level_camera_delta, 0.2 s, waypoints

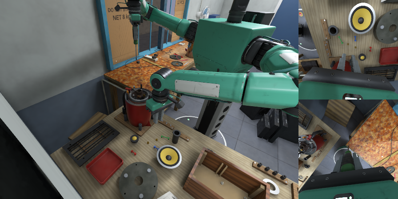R -78 201 876, 0 100 0, -22 0 97, 29. L 55 448 437, 0 100 0, -80 0 -60, 17. Base. Camera 602, 2 61 79, 100 -4 0

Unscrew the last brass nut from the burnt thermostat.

R500499500500500500471 L501459501500542500500 B500500500
